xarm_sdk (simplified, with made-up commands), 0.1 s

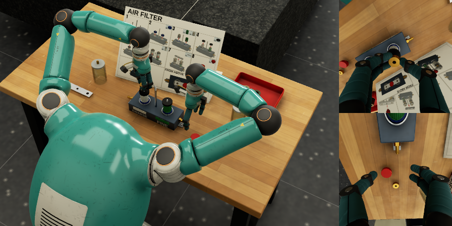R 388 -160 928, 0 0 -100, 100 0 0, 72, tips 0 -50 146, 12 40 147, -12 39 147. L 396 66 983, 0 0 -100, 51 86 0, 14, tips 0 16 144, 12 -15 146, -12 -16 146. Base. Camera -653 -660 2337, 55 32 -77, 50 -86 0
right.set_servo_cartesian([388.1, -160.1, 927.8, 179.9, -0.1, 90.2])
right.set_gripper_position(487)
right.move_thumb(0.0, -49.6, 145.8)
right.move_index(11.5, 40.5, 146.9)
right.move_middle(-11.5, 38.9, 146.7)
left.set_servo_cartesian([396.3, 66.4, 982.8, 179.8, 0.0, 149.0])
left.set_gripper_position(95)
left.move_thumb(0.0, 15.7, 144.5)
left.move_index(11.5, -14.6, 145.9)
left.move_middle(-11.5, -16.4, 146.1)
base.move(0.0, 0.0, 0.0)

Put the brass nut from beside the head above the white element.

right.set_servo_cartesian([385.6, -201.3, 913.8, 179.9, 0.1, 90.2])
right.set_gripper_position(363)
right.move_thumb(0.0, -40.6, 145.8)
right.move_index(11.5, 28.5, 146.9)
right.move_middle(-11.5, 26.9, 146.8)
left.set_servo_cartesian([396.5, 63.3, 978.1, 180.2, 0.1, 149.1])
left.set_gripper_position(1)
left.move_thumb(0.0, -8.2, 132.5)
left.move_index(11.5, 4.1, 138.1)
left.move_middle(-11.5, 4.4, 137.2)
base.move(-0.1, -0.1, 0.0)
